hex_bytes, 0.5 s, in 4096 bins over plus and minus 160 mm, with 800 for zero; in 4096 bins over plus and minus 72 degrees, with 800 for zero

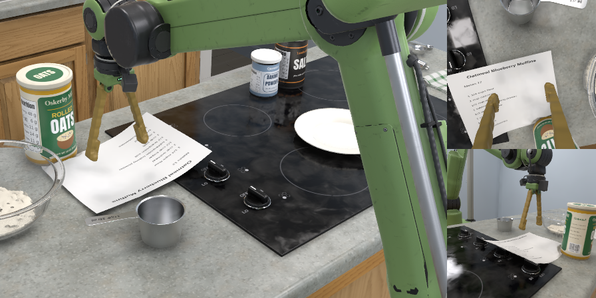R -171 650 1118, 1 100 -1, -76 0 -65, 96. Camera 732, 2 50 86, 100 -5 0

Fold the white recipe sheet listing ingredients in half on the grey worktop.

7CF80080F800800800000
